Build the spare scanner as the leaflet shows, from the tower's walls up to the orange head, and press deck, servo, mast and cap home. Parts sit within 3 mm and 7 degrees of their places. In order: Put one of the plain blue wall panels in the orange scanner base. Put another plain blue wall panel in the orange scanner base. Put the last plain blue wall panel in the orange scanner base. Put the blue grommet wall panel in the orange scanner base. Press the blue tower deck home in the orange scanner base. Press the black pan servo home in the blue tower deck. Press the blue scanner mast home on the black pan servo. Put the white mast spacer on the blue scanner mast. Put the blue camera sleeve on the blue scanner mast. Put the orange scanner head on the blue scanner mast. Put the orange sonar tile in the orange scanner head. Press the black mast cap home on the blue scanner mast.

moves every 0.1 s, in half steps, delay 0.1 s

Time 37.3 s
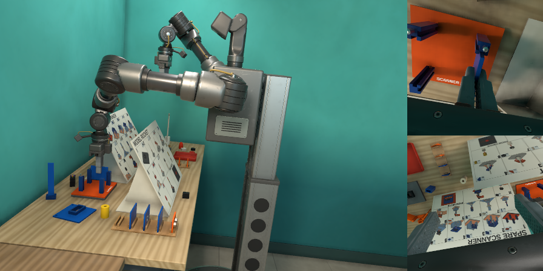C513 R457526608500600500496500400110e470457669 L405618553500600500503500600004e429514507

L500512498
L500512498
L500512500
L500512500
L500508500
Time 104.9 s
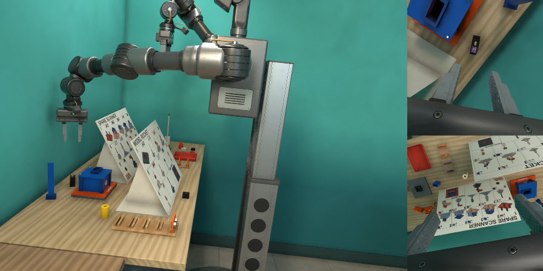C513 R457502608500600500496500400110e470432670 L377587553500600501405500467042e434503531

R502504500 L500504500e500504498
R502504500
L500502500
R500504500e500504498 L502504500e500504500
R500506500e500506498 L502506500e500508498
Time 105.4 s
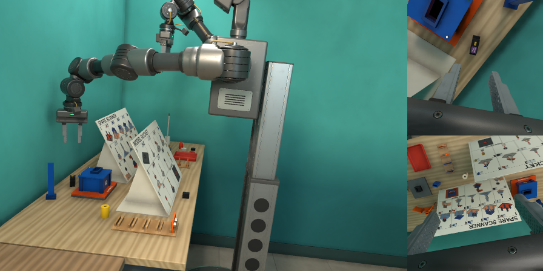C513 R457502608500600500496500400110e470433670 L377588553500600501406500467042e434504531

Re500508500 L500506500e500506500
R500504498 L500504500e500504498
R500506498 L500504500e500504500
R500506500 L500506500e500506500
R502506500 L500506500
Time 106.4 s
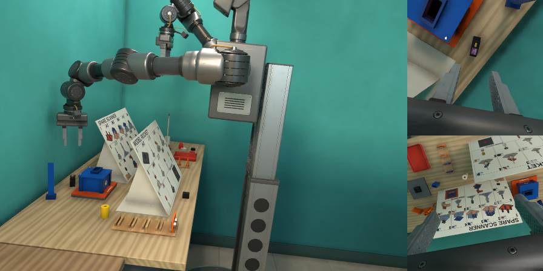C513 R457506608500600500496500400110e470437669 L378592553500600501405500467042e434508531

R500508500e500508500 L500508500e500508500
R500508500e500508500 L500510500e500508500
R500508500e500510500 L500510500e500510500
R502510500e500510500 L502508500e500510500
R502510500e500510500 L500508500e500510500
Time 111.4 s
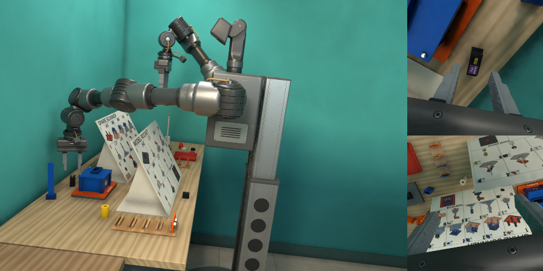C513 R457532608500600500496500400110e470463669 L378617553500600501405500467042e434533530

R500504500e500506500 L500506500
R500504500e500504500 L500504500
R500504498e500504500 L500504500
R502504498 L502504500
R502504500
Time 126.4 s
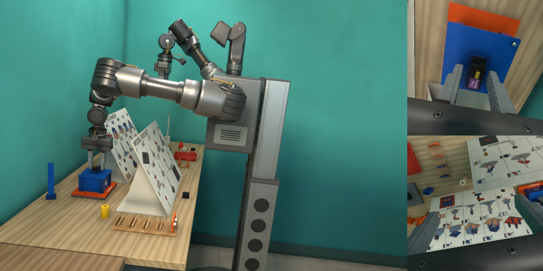C513 R457534608500600500496500400110e470465669 L405611545500600500400500504036e430516495

L498442500500498500500
L496440498502492500500
L490454492502480500500
L484474487502470502500
L479488483502466502500
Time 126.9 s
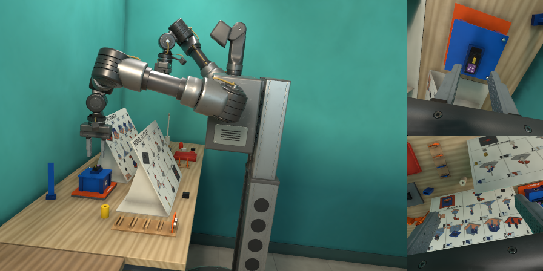C513 R458534608500600500496500400110e470465669 L403598544499600501400499494040e431508493

L479492483504464502500
L481492485504464502500e503498480
L481492483504464502500e504490488
L479490483504464502500e506482488
L479490483504464502500e505488484
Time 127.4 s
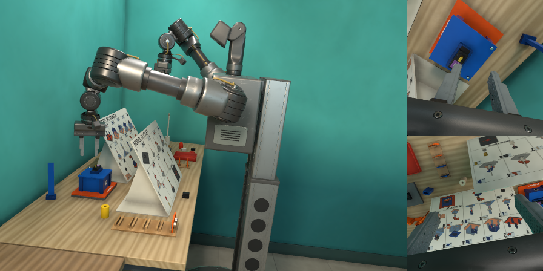C513 R457534608500600500496500400110e470465669 L398596539497600504407499462040e432508488

L481492483504466502500
L481492483502466502500
L479492483502464502500
L481492483504464504500
L481492483504464504500
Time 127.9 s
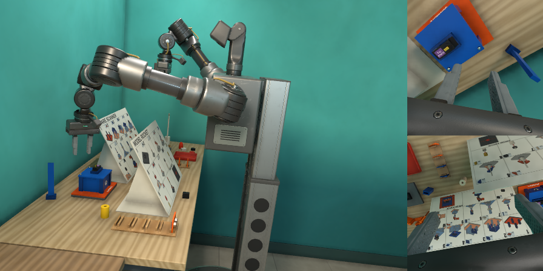C513 R457534608500600500496500400110e470465669 L393593535494600505425499434040e433507485

L481490483504464502500
L481492481504464502500
L481492481502466502500
L479492483502466504500e504486496
L479494485502464504500e504480502
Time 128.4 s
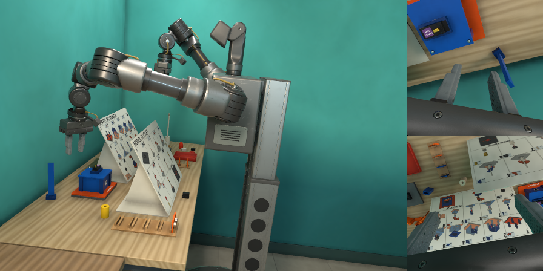C513 R457534608500600500496500400110e470465669 L388591530490599506449500414040e433508481

L479496485500464504500e502488504
L479496485500464504497
L477496485500464504500
L477498485500466504500
L479498485500464504500
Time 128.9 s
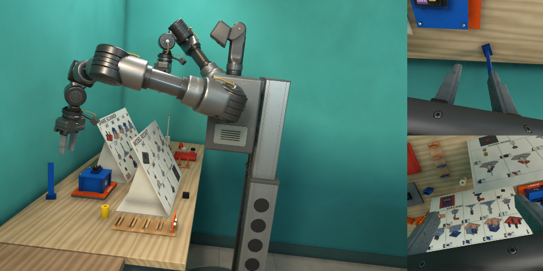C513 R457534608500600500496500400110e470465669 L382590526485599502480499402037e433506482

L479500485500464504500
L479500485500464504500
L479498483500466504500
L479496483500466504500
L479498485500466504497
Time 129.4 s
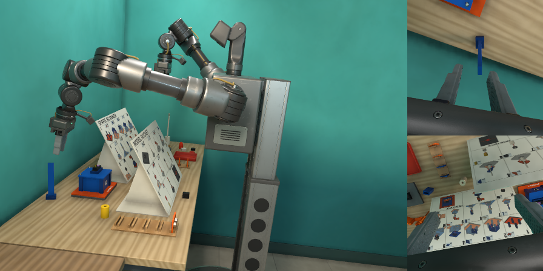C513 R457534608500600500496500400110e470465669 L376590522482598497513499401037e433508483

L481506485500468504500
L482518487500472502500
L484530491500482502500
L488534494
L494522498
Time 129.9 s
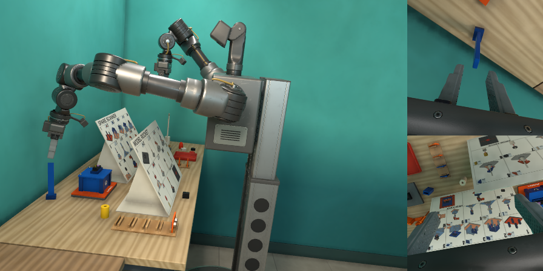C513 R457534608500600500496500400110e470465669 L372594519480598493535500406034e431512487

L500508500
hold
hold
hold
L498510498e500498502
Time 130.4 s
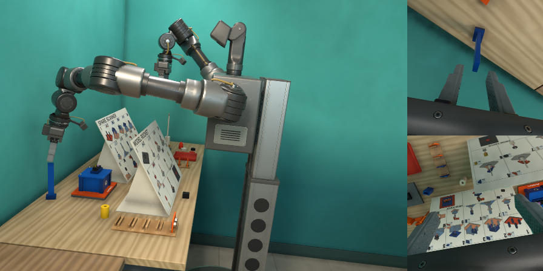C513 R458534608500600500496500400110e470465669 L371596519480598493535500406034e431514487

L498520498500500500496
L500532500
L500540500500502500494
L500546498
L500546498500500500497
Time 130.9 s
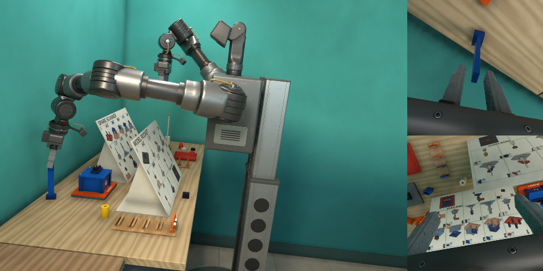C513 R457534608500600500496500400110e470465669 L371603518480598493534500406028e430517488

L502546498
L500542500500502500500
L500536500
L500526500
hold
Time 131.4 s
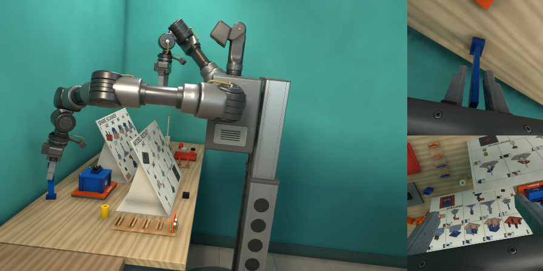C513 R457534608500600500496500400110e470465669 L371614518481598493534500406025e430525488

L500504498
hold
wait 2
L500498502500500500488
L498500504
hold
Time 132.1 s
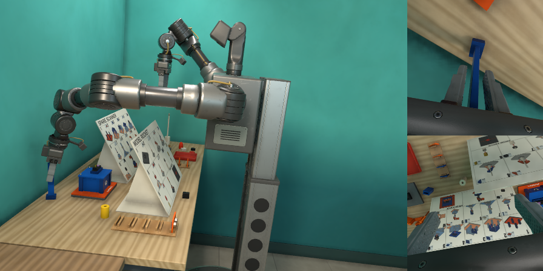C513 R457534608500600500496500400110e470465669 L371615518480598493534500406025e430526488

hold
hold
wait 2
L500498500500500500487
hold
hold
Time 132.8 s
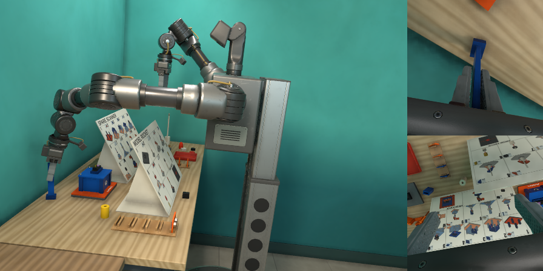C513 R457534608500600500496500400110e470465669 L371615519481598493534500406008e430526489

hold
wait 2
L502486500
L502470500
L502450500
L504440502e504458494
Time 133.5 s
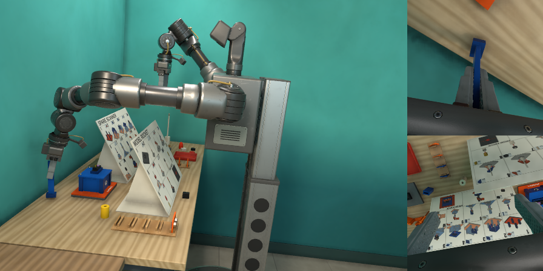C513 R457534608500600500496500400110e470465669 L371612518480598493534500406007e430524488

L504434500e506450494
L504434500
L502434502
L504436504
L506448506500508500500
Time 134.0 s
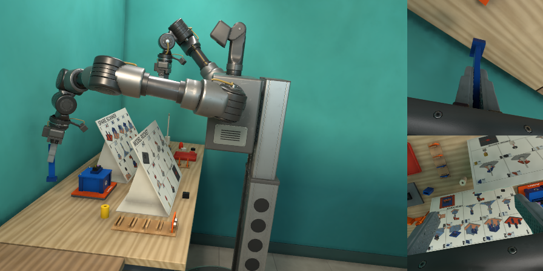C513 R457534608500600500496500400110e470465669 L372596519480598493534500406007e431513487

L510462510500520500500
L516476513500528500500
L521486515500534500500
L521490517500536500500
L519490517500536500500
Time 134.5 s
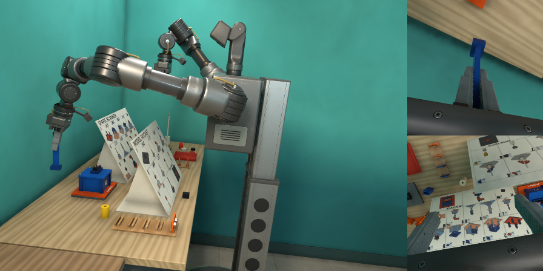C513 R457534608500600500496500400110e470465669 L375587522479598497516500401007e433507484

L521492517500536500500e508482486
L523492517500536500500
L523492519500536500500
L521492519500536498500
L521492517500536498500
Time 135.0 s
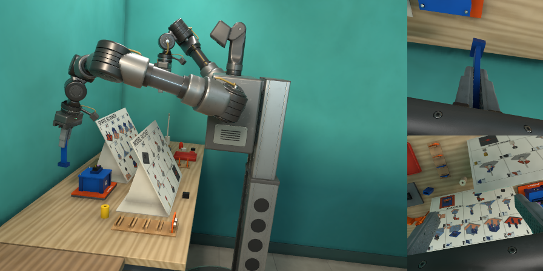C513 R457534608500600500496500400110e470465669 L380585526479598503483500401007e435503480

L521490517500536500500
L523492519500536500500
L525492519500536500500
L525492517502538500500
L523492517502536500500
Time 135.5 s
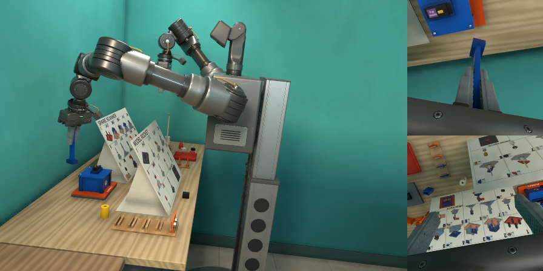C513 R457534608500600500496500400110e470465669 L386582531481598510452500412007e436501477

L523492517500536500500
L523492517500536500500e504484502
L523494517500536500500
L521498517500536498500
L521500517500536500500
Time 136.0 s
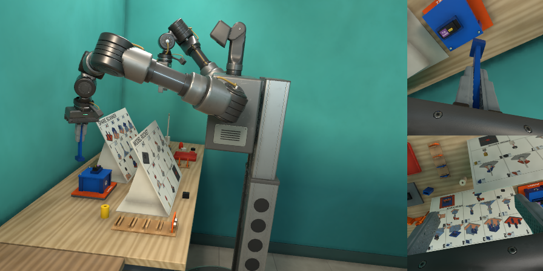C513 R457534608500600500496500400110e470465669 L392581535486598516426500433007e437498476

L519500515500536500500
L520500513500536500500
L520500513500536500500
L520500513500536500500
L518500513500536500500
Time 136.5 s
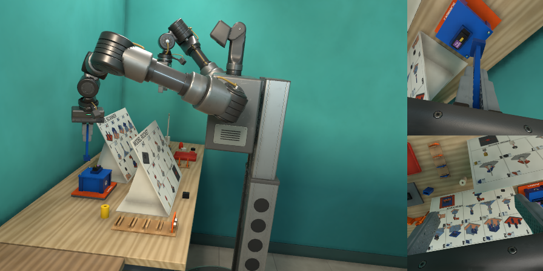C513 R457534608500600500496500400110e470465669 L397581539492598519408500461007e437498476

L518500513500536500500
L518500513500536500500
L518502513500536500500e500490512
L518506511500534498500
L514512508500522500500
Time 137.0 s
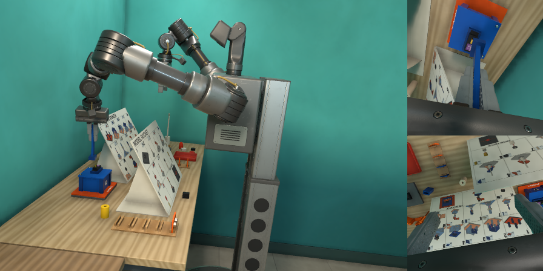C513 R457534608500600500496500400110e470465669 L402581543498598521400500493007e437496478

L510518504500510500500
hold
L500504500
hold
hold
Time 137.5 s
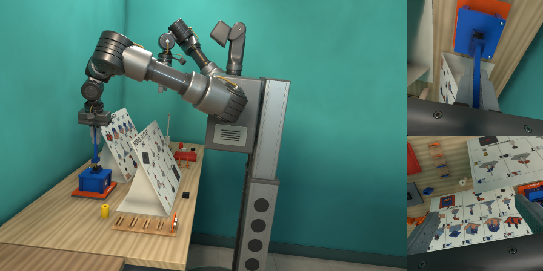C513 R457534608500600500496500400110e470465669 L404584544501598521400500504007e436497479

L502504500
L502508500
L500512500
L500510500
L500506500
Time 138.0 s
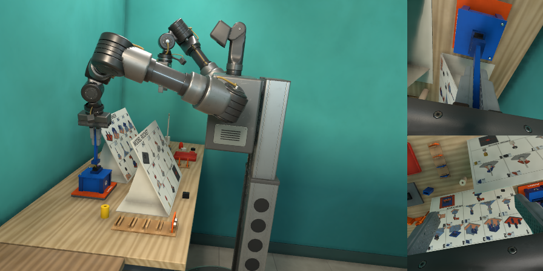C513 R457534608500600500496500400110e470465669 L404586544501598521400500504007e436498479

hold
hold
L502502498
L504504498
hold
L502502500
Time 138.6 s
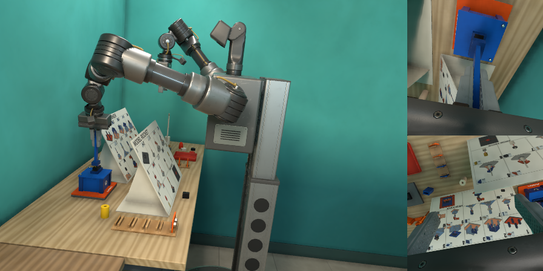C513 R457534608500600500496500400110e470465669 L405587544501598521400500504007e436499479

hold
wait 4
L500500502
L500502502
L500504500
L500504500
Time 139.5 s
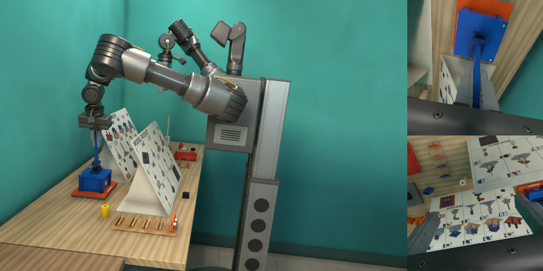C513 R457534608500600500496500400110e470465669 L405587544501598521400500504007e436500479

L500504500
L500506500
hold
L500504500
hold
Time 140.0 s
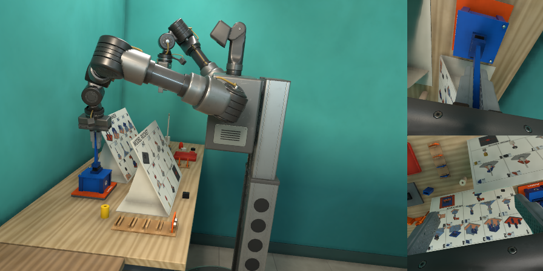C513 R457534608500600500496500400110e470465669 L405588544501598521400500504007e436500479

L498504500
L498504500
L500506500
L500508500
L500508500
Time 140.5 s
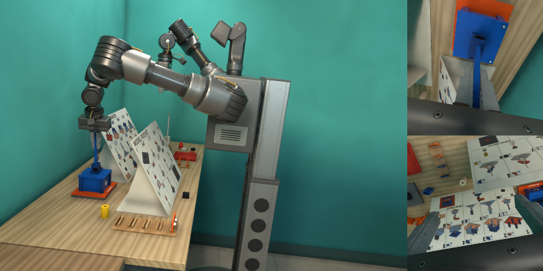C513 R458534608500600500496500400110e470465669 L405589544501598521400500504007e435501479

L500508500
L500510500
hold
L498500500
hold
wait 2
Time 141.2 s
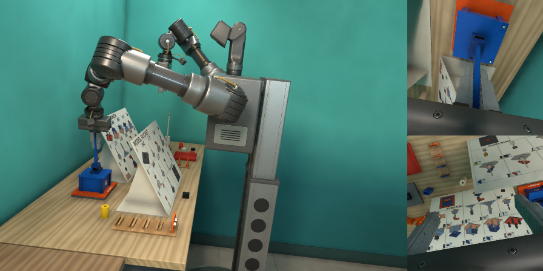C513 R457534608500600500496500400110e470465669 L405589544501598521400500504007e435501479

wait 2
L500502500
hold
L500504500
L500506500
L500508500
hold
L500510500
L500512500
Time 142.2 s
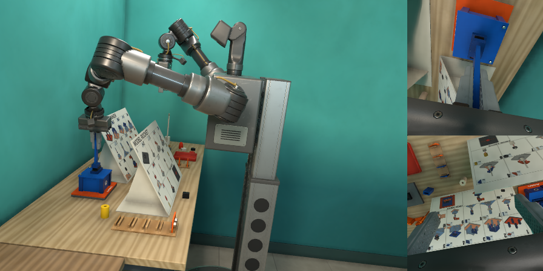C513 R458534608500600500496500400110e470465669 L405589544501598521400500504007e435501479

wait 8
L498510500
L500508502
L500506502
L500502500
L500500500
L500498500
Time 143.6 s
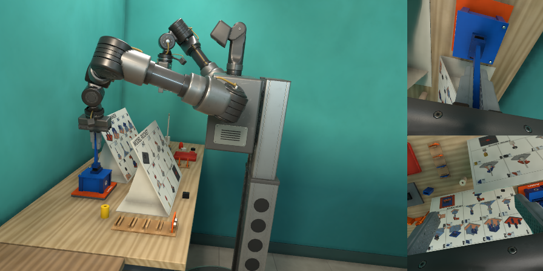C513 R458534608500600500496500400110e470465669 L405589544501598521400500504007e435501479

hold
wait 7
L500498500500500500521
hold
hold
hold
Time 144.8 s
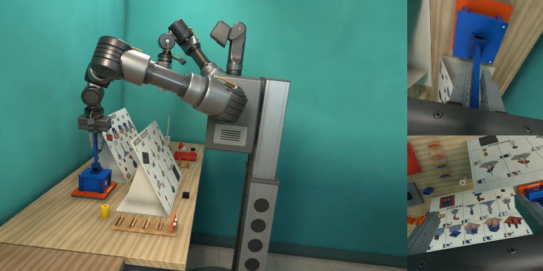C513 R457534608500600500496500400110e470465669 L405589544501598521400500504024e435501479

hold
hold
L500484492
L499466482
L499452468
L500450452498500500500
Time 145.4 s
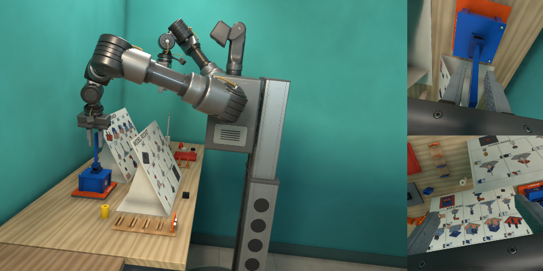C513 R457534608500600500496500400110e470465669 L404585542501598521400500504028e436499477

L502460434496500500500
L503474420492500500500
L503482414492500500500e528476455
L507484416492502500500
L521492419492502500500
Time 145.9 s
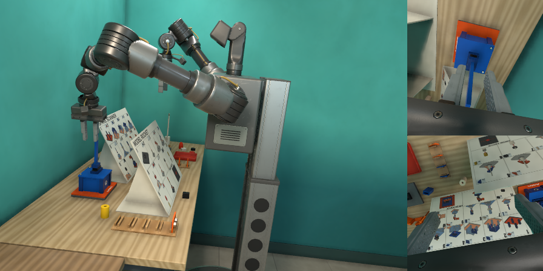C513 R457534608500600500496500400110e470465670 L405576525500599517400500504028e443492466

L535502423490500498500
L543508424490500498500
L545510426490500500500
L547512426490500500500e536498447
L550512428492500500500e538498449
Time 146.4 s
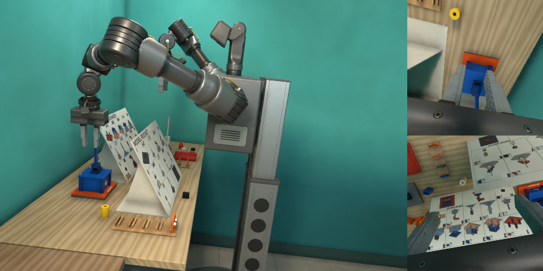C513 R457534608500600500496500400110e470465670 L413577504500600509400500504028e451491452

L552512428492500500500
L550510432490500498500
L540508445492500498500
L529506457494500500500
L513504478
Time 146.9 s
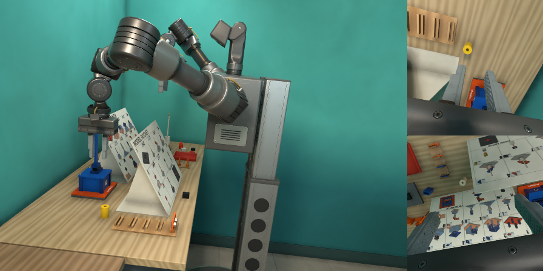C513 R458534608500600500496500400110e470465670 L425579486500600502400500504028e461492439

hold
hold
hold
hold
L502500500
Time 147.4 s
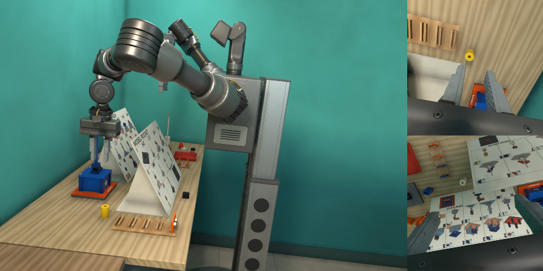C513 R457534608500600500496500400110e470465670 L427580484500600500400500504028e463492437

R500502500e494496500 Le496492502
R500502500e490492502 Le494488502
Re486488502 Le492486502
Re484488503 Le490488500
Re482486501 L500502500e490486500
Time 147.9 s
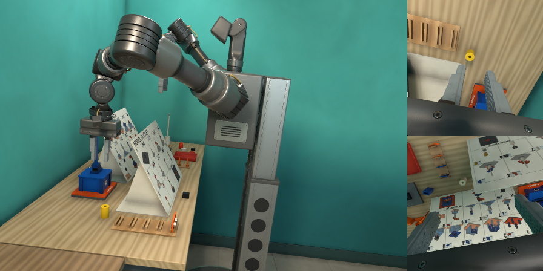C513 R457534608500600500496500400110e468463670 L427580484500600500400500504028e462490437

Re482484501 Le488486500
Re480482501 Le488484500
Re478482499 Le486482502
Re478482499 L500500500e486482502
Re480482499 Le488482502
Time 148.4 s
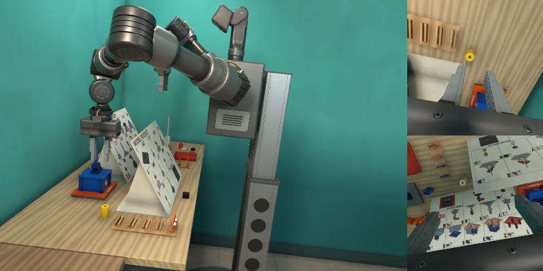C513 R457534608500600500496500400110e463459670 L427580484500600500400500504028e459486437

Re480482497 L500500500500500500500e488484502
Re480482497 Le488484502
Re480484497 Le490484502
Re482486497 Le490484502
Re484488497 L500498500e492486502
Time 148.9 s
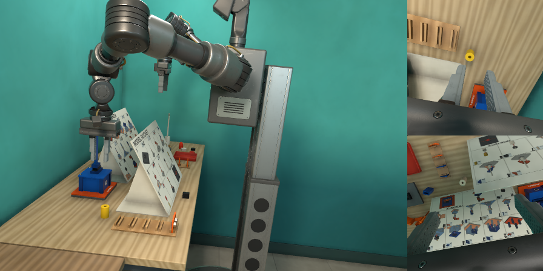C513 R457534608500600500496500400110e457454669 L427580484500600500400500504028e456481438

R500498500e486490496 Le494488502
Re490492496 L502498500e494492502
Re492492498 Le496492500
hold
hold
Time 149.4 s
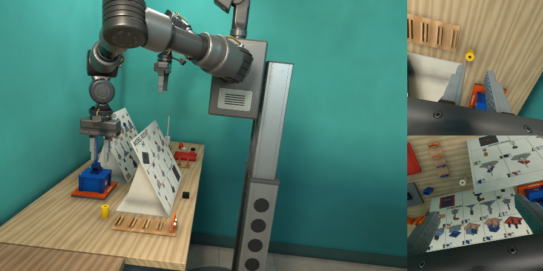C513 R457534608500600500496500400110e454452668 L427580484500600500400500504028e454479439

hold
hold
hold
R500500510500508500500e508490508
R499504520500518500496e519480515
R495510530500528500500e527476523
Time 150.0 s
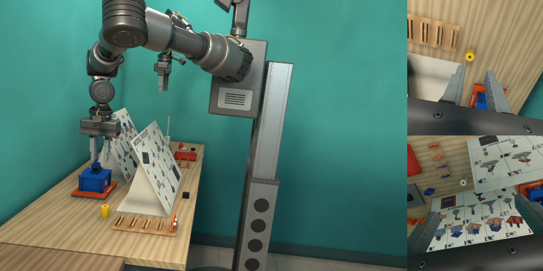C513 R457534609500600500492500400110e454451668 L427580483500600500400500504028e454478439

R495514538500534500493e527486531
R493514542500538500500e521502537
R493512542500540500500
R493512542500540500500e519508537
R495512542500538500495e527494533
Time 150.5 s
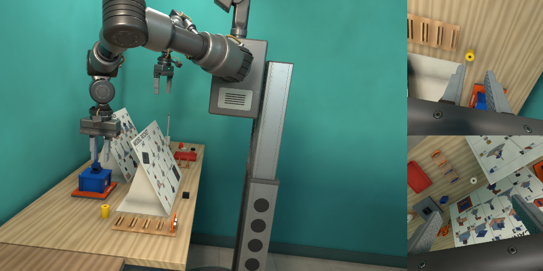C513 R456538619500600500460500408103e460449677 L427580484500600500400500504028e454478439

R495510540500538500500e525496531
R495510540500540500497e521506531
R493512540500540500500
R493514540500538500497
R493514542500538500500
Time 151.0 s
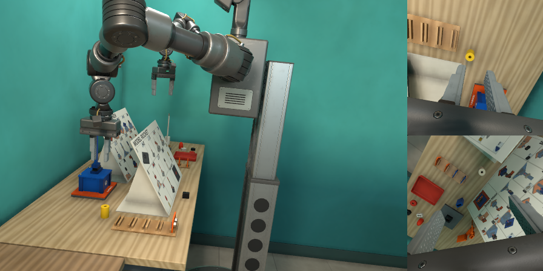C513 R454541629500600499431500428092e466450686 L427580483500600500400500504028e454478439

R493514542502540500500
R493514542502540500500
R495512542500538500495
R495512542500538500500
R493512542500538500497
